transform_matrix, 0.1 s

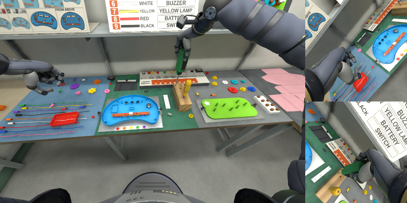R 632 -141 294, 5 -6 -100, 92 39 2, 36, tips 14 20 124, 20 70 125, 4 71 126, -12 72 121, -28 67 109. L 421 360 268, 0 0 -100, -97 25 0, 7, tips 17 -31 106, 18 -63 108, 7 -43 74, -10 -41 66, -22 -39 59. Base. Head 0 49. Camera 129 0 533, 66 0 -75, 0 -100 0
right matrix: -0.389 0.920 0.049 0.632 0.918 0.392 -0.058 -0.141 -0.072 0.022 -0.997 0.294; gripper: 0.036; thumb: 0.014 0.020 0.124; index: 0.020 0.070 0.125; middle: 0.004 0.071 0.126; ring: -0.012 0.072 0.121; little: -0.028 0.067 0.109
left matrix: -0.248 -0.969 -0.002 0.421 -0.969 0.248 0.003 0.360 -0.002 0.003 -1.000 0.268; gripper: 0.007; thumb: 0.017 -0.031 0.106; index: 0.018 -0.063 0.108; middle: 0.007 -0.043 0.074; ring: -0.010 -0.041 0.066; little: -0.022 -0.039 0.059
base: 0.000 0.000 0.000
head: 0.000 0.851

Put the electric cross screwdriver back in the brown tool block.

right matrix: -0.266 0.963 0.040 0.644 0.961 0.268 -0.063 -0.165 -0.072 0.022 -0.997 0.291; gripper: 0.020; thumb: 0.015 0.063 0.107; index: 0.020 0.048 0.117; middle: 0.005 0.057 0.121; ring: -0.011 0.064 0.119; little: -0.027 0.067 0.109
left matrix: -0.248 -0.969 -0.002 0.421 -0.969 0.248 0.002 0.360 -0.002 0.003 -1.000 0.268; middle: 0.006 -0.043 0.073; little: -0.021 -0.039 0.059
head: 0.002 0.848
